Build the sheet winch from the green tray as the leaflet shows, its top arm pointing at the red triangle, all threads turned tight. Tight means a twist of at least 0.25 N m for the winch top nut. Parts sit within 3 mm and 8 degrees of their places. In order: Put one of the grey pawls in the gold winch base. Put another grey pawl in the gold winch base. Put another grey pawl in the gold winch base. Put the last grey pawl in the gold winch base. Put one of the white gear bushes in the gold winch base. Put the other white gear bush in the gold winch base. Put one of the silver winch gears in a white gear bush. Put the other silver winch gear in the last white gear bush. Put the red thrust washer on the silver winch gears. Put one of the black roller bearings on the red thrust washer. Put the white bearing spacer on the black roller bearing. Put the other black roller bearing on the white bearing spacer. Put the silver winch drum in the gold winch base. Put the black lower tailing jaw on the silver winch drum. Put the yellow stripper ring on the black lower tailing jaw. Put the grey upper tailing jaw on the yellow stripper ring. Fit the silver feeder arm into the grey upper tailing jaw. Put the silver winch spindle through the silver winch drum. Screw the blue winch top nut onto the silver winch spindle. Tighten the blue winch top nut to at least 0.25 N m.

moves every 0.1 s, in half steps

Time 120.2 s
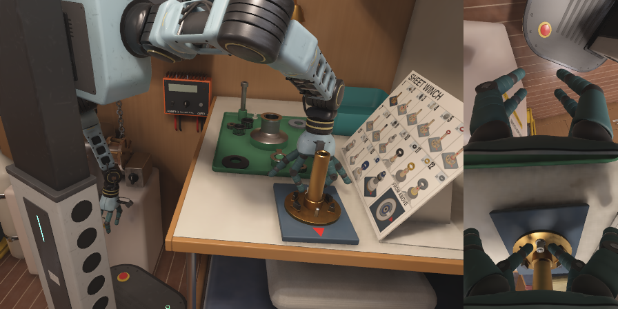C528 R553608421498599487600501492112t519408615i519592615m481520631r481480631e510514378 L391722511487598485484483403046t519531631i519469631m481469631r481531631e382594511

Rr500501501
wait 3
R496488501
R496476503e491502493
R497448523500504500500e493504495
R499426547500510500500
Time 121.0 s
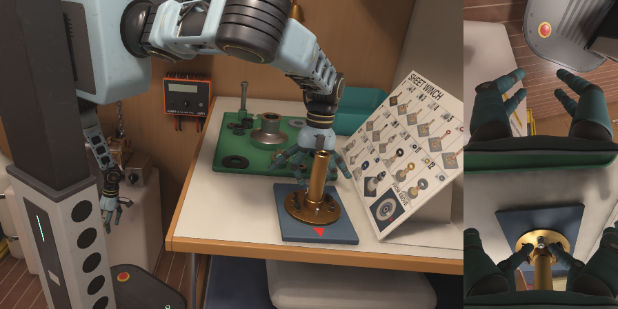C528 R553604422498599487600501492112t519408615i519592615m481520631r481480631e509514378 L391722511487598485484483403046t519531631i519469631m481469631r481531631e382594511

R500414579500516500500
R502416605500522500500
R503422623498528500500
R503430633498532500500
R501438637498532500500
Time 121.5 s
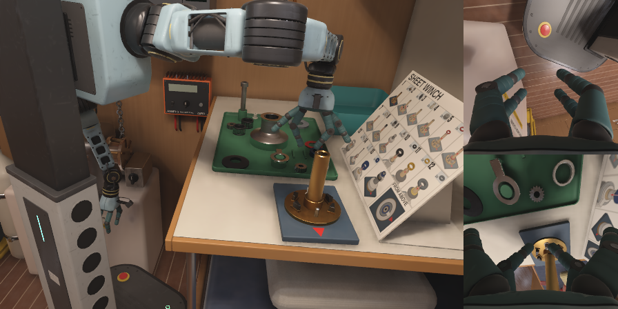C528 R554588442496599487597501476112t519408615i519592615m481520631r481480631e518518384 L391722511487598485484483403046t519531631i519469631m481469631r481531631e382594511

R499446636500528500500
R498464618500522498500
R498482589500516498500
R496498555
R496504529
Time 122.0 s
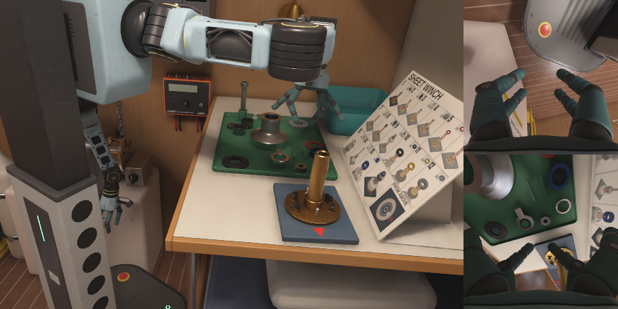C528 R555582464495599486592500462112t519408615i519592615m481520631r481480631e530527399 L391722511487598485484483403046t519531631i519469631m481469631r481531631e382594511

R496504511502502500500
hold
R498500500
hold
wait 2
B500500504
